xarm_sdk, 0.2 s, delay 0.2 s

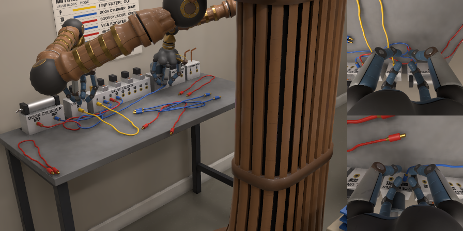R 741 -219 63, 20 3 -98, 59 80 14, 33, tips 0 -26 179, 23 5 176, 0 27 179, -25 0 178. L 650 306 148, 5 0 -100, -71 70 -3, 33, tips 0 26 179, 26 0 179, 0 -27 179, -27 0 179. Base. Camera -836 1109 766, 69 -60 -40, -67 -74 -4
right.set_servo_cartesian([740.9, -218.7, 63.1, 172.0, 8.1, 142.6])
right.set_gripper_position(145)
right.move_thumb(0.0, -26.3, 178.7)
right.move_index(22.6, 5.0, 176.3)
right.move_middle(-0.2, 26.7, 178.9)
right.move_ring(-25.5, -0.4, 178.4)
left.set_servo_cartesian([649.7, 305.6, 148.1, -178.1, 1.9, -134.6])
left.set_gripper_position(144)
left.move_thumb(0.0, 25.9, 179.1)
left.move_index(26.4, 0.0, 179.0)
left.move_middle(0.0, -26.8, 178.9)
left.move_ring(-26.7, 0.0, 178.9)
base.move(0.0, 0.0, 0.0)

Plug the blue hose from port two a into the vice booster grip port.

right.set_servo_cartesian([697.3, -226.2, 92.9, 177.9, 1.9, 158.3])
right.set_gripper_position(144)
right.move_thumb(0.0, -27.4, 179.0)
right.move_index(29.3, -2.5, 179.6)
right.move_middle(0.1, 26.5, 179.0)
right.move_ring(-26.8, 0.2, 178.9)
left.set_servo_cartesian([648.8, 305.9, 148.8, -178.1, 1.9, -134.6])
left.move_thumb(0.0, 25.4, 179.2)
left.move_index(26.3, 0.0, 179.0)
left.move_middle(-0.2, -26.8, 178.8)
left.move_ring(-27.0, 0.2, 179.0)
base.move(0.0, -0.1, 0.0)
